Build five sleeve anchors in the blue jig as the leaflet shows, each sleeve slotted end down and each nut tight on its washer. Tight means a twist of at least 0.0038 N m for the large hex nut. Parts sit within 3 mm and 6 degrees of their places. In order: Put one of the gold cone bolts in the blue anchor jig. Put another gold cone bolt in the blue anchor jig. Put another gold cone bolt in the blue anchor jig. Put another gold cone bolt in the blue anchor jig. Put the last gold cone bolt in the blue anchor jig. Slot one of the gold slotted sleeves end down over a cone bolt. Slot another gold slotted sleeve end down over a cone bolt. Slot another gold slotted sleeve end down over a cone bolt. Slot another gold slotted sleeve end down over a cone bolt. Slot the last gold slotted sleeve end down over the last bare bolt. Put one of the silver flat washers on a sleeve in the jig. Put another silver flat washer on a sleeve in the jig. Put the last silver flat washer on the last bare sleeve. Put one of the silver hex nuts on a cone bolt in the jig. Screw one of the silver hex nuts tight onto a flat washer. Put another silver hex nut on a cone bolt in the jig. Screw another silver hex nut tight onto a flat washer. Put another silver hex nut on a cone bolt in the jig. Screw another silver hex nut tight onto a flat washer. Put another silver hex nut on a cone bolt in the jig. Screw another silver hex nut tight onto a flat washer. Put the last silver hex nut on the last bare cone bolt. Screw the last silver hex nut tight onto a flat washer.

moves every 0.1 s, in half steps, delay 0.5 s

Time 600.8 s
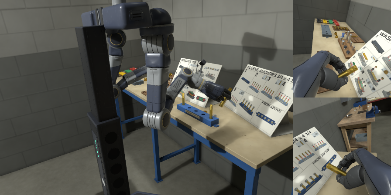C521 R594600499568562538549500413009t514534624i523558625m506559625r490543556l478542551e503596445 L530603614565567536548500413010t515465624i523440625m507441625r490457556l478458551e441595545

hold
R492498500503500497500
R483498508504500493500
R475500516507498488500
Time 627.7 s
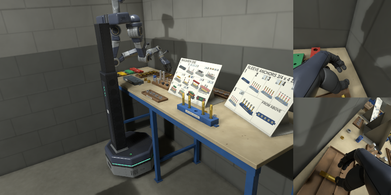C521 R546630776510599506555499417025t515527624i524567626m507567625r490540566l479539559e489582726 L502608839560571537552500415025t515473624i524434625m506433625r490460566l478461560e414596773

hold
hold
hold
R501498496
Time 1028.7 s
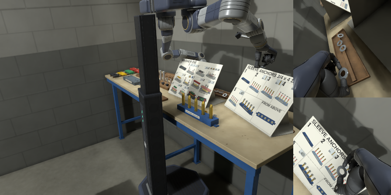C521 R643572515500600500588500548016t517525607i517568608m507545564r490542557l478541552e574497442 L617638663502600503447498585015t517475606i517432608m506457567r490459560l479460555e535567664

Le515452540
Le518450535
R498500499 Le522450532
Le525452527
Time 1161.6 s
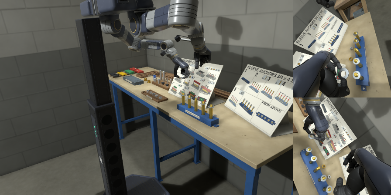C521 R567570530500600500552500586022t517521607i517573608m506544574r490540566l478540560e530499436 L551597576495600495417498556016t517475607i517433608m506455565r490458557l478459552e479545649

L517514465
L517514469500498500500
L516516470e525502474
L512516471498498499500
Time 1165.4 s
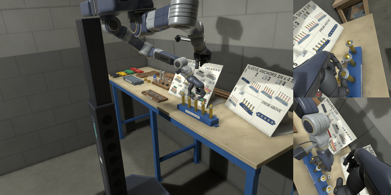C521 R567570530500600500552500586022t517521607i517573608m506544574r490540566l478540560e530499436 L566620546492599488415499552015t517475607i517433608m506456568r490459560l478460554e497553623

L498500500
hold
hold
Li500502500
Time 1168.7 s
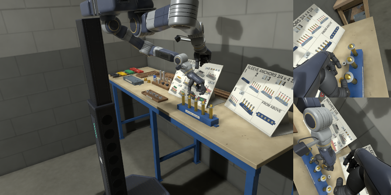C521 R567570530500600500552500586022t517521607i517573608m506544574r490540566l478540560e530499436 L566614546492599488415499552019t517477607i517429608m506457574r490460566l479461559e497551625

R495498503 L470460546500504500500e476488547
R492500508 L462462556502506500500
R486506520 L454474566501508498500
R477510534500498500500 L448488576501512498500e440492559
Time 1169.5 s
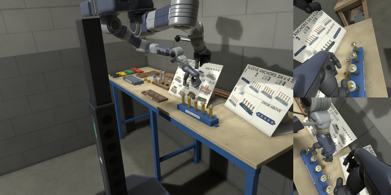C521 R567570531500600500552500586022t517521607i517573608m506544574r490540566l478540560e531499436 L560604557493599489416500554019t517477607i517429608m506457574r490460566l479461559e491549637

R453526581500496498500 L442508585504516499500
R453526581500494500500 L440506586502516500500
R453526579500494500500e552554592 L440506584501516498500e422482525
R452524577501494498500 L441508584503514497500
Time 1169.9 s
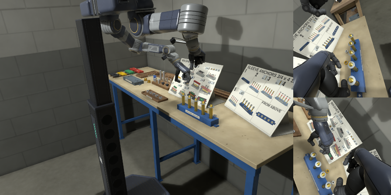C521 R561573542500600500549500587022t517521607i517573608m506544574r490540566l478540560e540506442 L549603575494599491421501561019t517477607i517429608m506457574r490460566l479461559e475548649

R452524577501494498500 L444508585503514497500
R454526576500494500500e524542601 L443508583504516499500
R456528576500496500500 L443508583504516499500
R456532574502496500500 L443508583503514497500e444486499
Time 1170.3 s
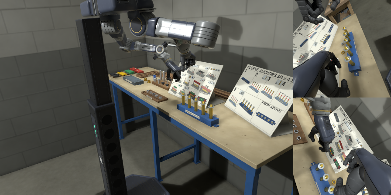C521 R551579559500600499546501589022t517521607i517573608m506544574r490540566l478540560e555521459 L537605594495600494429501570019t517477607i517429608m506457574r490460566l479461559e457545658

R458538567502496500500 L443508583503514497500
R463544562e492532578 L443508581504516499500
R466550557502498500500 L446512578504514499500
R469556552 L450518577502510500500e471494492
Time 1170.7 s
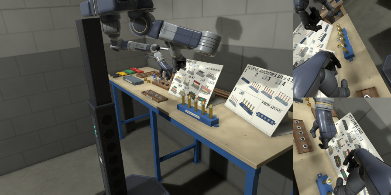C521 R541585577500600499542501591022t517521607i517573608m506544574r490540566l478540560e563532481 L524607613497600497438501578019t517477607i517429608m506457574r490460566l479461559e440542660

R470560548 L454524574502506500500
R470562548 L456530574502504500500
R472564548 L457534572e495506497
R472562548e470526554 L458536567
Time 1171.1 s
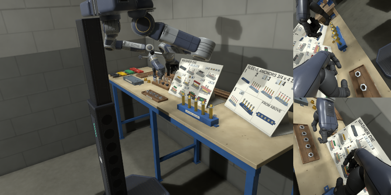C521 R533594593500600499540500592022t517521607i517573608m506544574r490540566l478540560e563540501 L512609632499600499447500585019t517477607i517429608m506457574r490460566l479461559e427539660

R472560546 L462532558
R472558546 L470526548
R474554539 L479518534
R479544532 L488510519
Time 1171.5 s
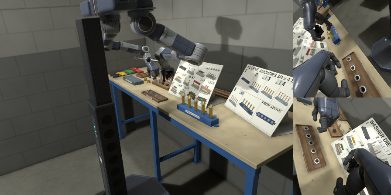C521 R526608605500600500539500592022t517521607i517573608m506544574r490540566l478540560e557548514 L502614650500600500451500587019t517477607i517429608m506457574r490460566l479461559e421540657

R485530522e479504532 L496502507
R491518512 L498498499
R497506505
R498500500
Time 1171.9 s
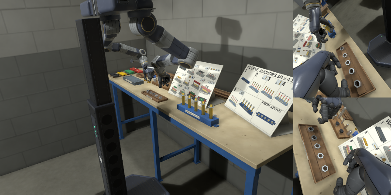C521 R520622617500600499539500592022t517521607i517573608m506544574r490540566l478540560e549554525 L494622664500600500451500587019t517477607i517429608m506457574r490460566l479461559e421541657

hold
hold
hold
hold
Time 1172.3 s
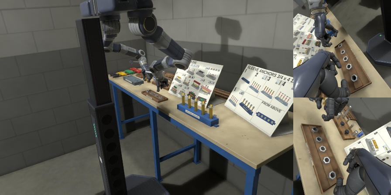C521 R516630623500600500539500592022t517521607i517573608m506544574r490540566l478540560e544556532 L492623667500600500452500588019t517477607i517429608m506457574r490460566l479461559e422542657

L501498496
L503498493
R501498496
hold
R499500496
hold
Ri500501501
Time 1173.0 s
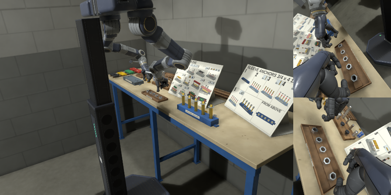C521 R516630623500600500539500592022t517521607i517573608m506544574r490540566l478540560e544556532 L492623666500600500452500587019t517477607i517429608m506457574r490460566l479461559e422542657

Rt500496507i498507509
Rt501485516i498519516
Rt501475516i499524514
Rt499473508i501523505
Rt498482501
Rt497491499i500506499
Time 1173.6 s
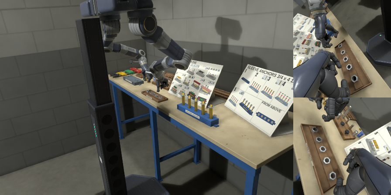C521 R517630623500600500539500592023t517521607i516573609m506544574r490540566l478540560e544556532 L492623666500600500452500587019t517477607i517429608m506457574r490460566l479461559e422542657

Ri500502500
hold
hold
R499502496t500503501i500497501
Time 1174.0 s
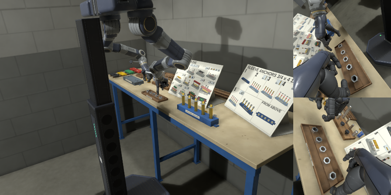C521 R517630623500600500539500592060t518497624i515600625m506544574r490540566l478540560e544556532 L492623666500600500452500587019t517477607i517429608m506457574r490460566l479461559e422542657

R497506497t501504501i500496501m500500499
R499512496i500498501m500500501
R500516498t500509501i500491501m500500501
R499518496t500514501i500486501
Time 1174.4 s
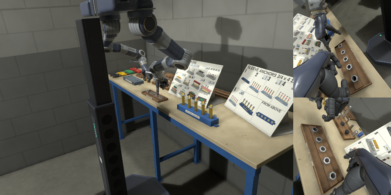C521 R517630623500600500539500592072t515487623i515606624m506544574r490540566l478540560e544556532 L492623666500600500452500587019t517477607i517429608m506457574r490460566l479461559e422542657

R499520496t500513500i500487500
R499520496t500510500i500490500m500500499
R499520496t500510500i500489500
R499518496500500500500t500512500i500488500
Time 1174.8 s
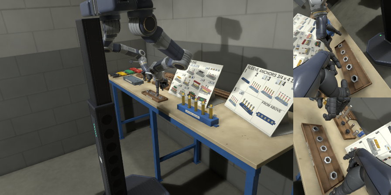C521 R516631623500600500539500592066t515491624i515602625m506544574r490540566l478540560e544556532 L492623666500600500452500587019t517477607i517429608m506457574r490460566l479461559e422542657

R499516496t500510500i500490500
R500516498t500507500
R500514498t500500499i500496499
R500510498t500505499i500492499m500500497r500500497l501500498
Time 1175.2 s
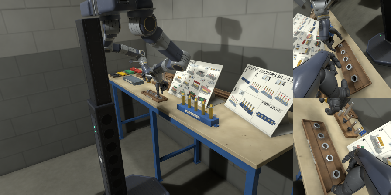C521 R517637622500600500539500592042t515507625i515586626m506544574r490540566l478540560e541558532 L492623666500600500452500587019t517477607i517429608m506457574r490460566l479461559e422542657

R500506498t500500499i500499500m500500501r500500501l501500500
Rt500504500i500496500m500500499r500500499l500500499
Rt500500501i500504500m500500502r500500502l500499501
hold
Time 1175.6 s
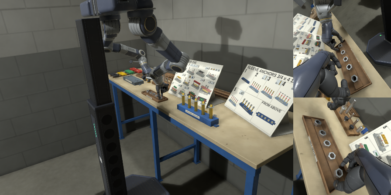C521 R517640622500600500539500592026t515518625i515574626m506543574r490540566l478540560e540559532 L492623666500600500452500587019t517477607i517429608m506457574r490460566l479461559e422542657

Rl500500501
Rt500505500i500496501
Rt500507499i500496500
Rt500506500i500495500
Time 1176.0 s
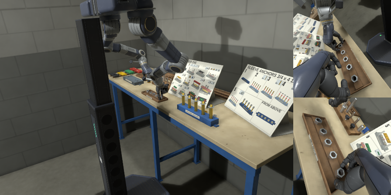C521 R517642623500600500539500592022t515520624i515571625m506543573r490540565l479540559e539560533 L492623666500600500452500587019t517477607i517429608m506457574r490460566l479461559e422542657

Rt500505500i500494500
Rt499499500
Ri500494500
Ri500493499
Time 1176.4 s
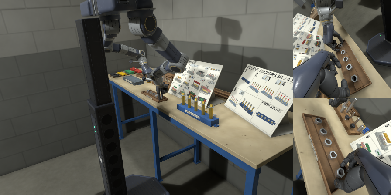C521 R517642622500600500539500592021t515521625i516573625m506543574r490540566l479539560e539560533 L492623666500600500452500587019t517477607i517429608m506457574r490460566l479461559e422542657

R499500496t500503499i500496499
Rt500508499i500493498m500500499r500500498l500500499
Rt500510498i501492497m500500497r500500497l501500497
hold
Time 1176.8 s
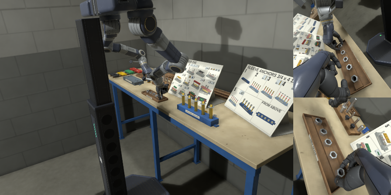C521 R517642623500600500539500592015t515524625i515566626m506543574r490540566l479539560e539560533 L492623666500600500452500587019t517477607i517429608m506457574r490460566l479461559e422542657

Rm500500497r500500497l501500497
R500496498m500500497r500500497
R498494499m500500497r500500497l500500498e504492507
R498488499
R500482498m500500497r500501497l500500498
R501482496
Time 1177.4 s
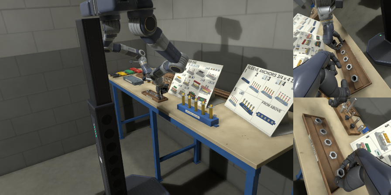C521 R517642622500600500539500592014t516525625i515566625m506543572r490540563l479539557e539560533 L492623666500600500452500587019t517477607i517429608m506457574r490460566l479461559e422542657

R499482496
R500486498t501506499i501494499m500501498r499501499l500501499
R500492498
R500496498
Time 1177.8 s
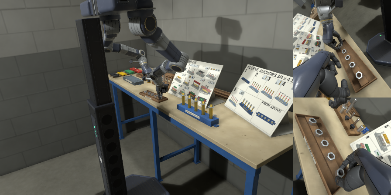C521 R516641623500600500539500592010t515528624i515563625m506544569r490540561l479539555e540559533 L492623666500600500452500587019t517477607i517429608m506457574r490460566l479461559e422542657

hold
hold
hold
R499494496500498500500
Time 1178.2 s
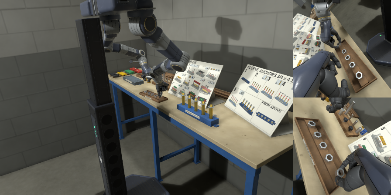C521 R516637622500600500539500592010t515528624i515563625m507544565r490541558l479540553e541558532 L492623666500600500452500587019t517477607i517429608m506457574r490460566l479461559e422542657

R499490496500494500500
R501484496500488500500
R503478493500482500500
R502472491500476500500
R503468493500470500500e536462498
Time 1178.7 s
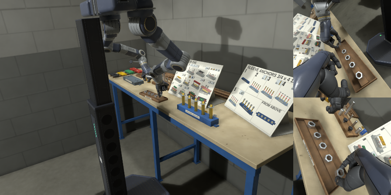C521 R516637623500600500539500592011t516528624i516563625m507545565r490541558l479540553e541558532 L492623666500600500452500587019t517477607i517429608m506457574r490460566l479461559e422542657

R502464491500468500500
R504462491500468500500
R502462491500468500500
R502462491500466500500e536436512
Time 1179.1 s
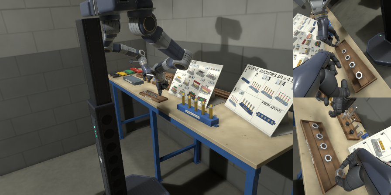C521 R517633622500600500528500596011t516528624i516563625m507545565r490541558l479540553e544556531 L492623666500600500452500587019t517477607i517429608m506457574r490460566l479461559e422542657

R504464489499466502500
R506466488499468502500
R506468488500468500500
R507474486500470500500e513428522
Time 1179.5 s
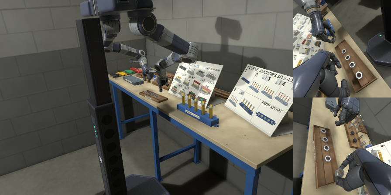C521 R518625621501600500504500600011t516528624i516563625m507545565r490541558l479540553e552547530 L492623666500600500452500587019t517477607i517429608m506457574r490460566l479461559e422542657

R507478484500472500500
R508482484500472500500
R508488482498472500500
R508488482500472500500
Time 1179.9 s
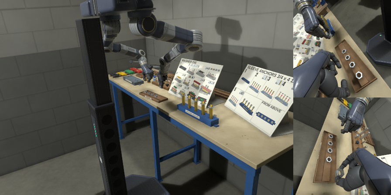C521 R519618619501600500479500598011t516528624i516563625m507545565r490541558l479540553e559533533 L492623666500600500452500587019t517477607i517429608m506457574r490460566l479461559e422542657

R508490480500470502500
R508490480500470502500
R508490480500472500500
R508490480500472500500e501514487
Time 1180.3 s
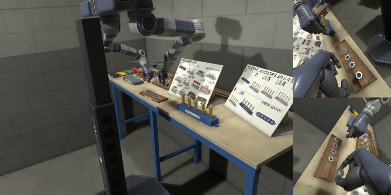C521 R521614616501600500458501591011t516528624i516563625m507545565r490541558l478540553e562521535 L492623666500600500452500587019t517477607i517429608m506457574r490460566l479461559e422542656

R510490481500472500500
R512490483500472500500
R510490481500472500500
R508490480500472500500
